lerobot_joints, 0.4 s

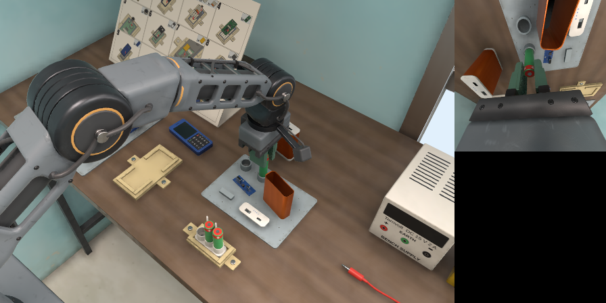R joints 14 51 67 0 62 80, 623 -139 77, 0 0 -100, -100 7 0, 17. Torso joints 505. Camera 134 -426 732, 52 40 -75, 61 -80 -1
{"j1.pos": 13.8, "j2.pos": 50.8, "j3.pos": 66.8, "j4.pos": -0.2, "j5.pos": 62.5, "j6.pos": 80.0, "grip.pos": 18, "t1.pos": 505.0}

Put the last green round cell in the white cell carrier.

{"j1.pos": 13.8, "j2.pos": 49.5, "j3.pos": 66.1, "j4.pos": -0.2, "j5.pos": 64.5, "j6.pos": 80.0, "grip.pos": 12, "t1.pos": 505.0}
